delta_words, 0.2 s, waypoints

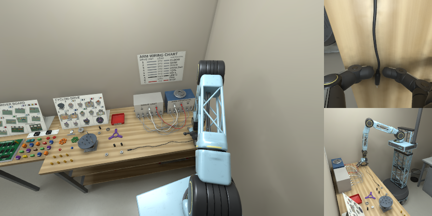R 286 1071 651, 8 100 5, -5 -5 100, 16, tips 0 -20 157, 30 124 157, 0 19 160, -30 124 157. Base. Camera 1075, 0 71 70, 100 0 0

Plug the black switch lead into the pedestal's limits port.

R down 1 away 1 tipaway 0 close 8t500503501i500500500m500495500r500500500 B500500500
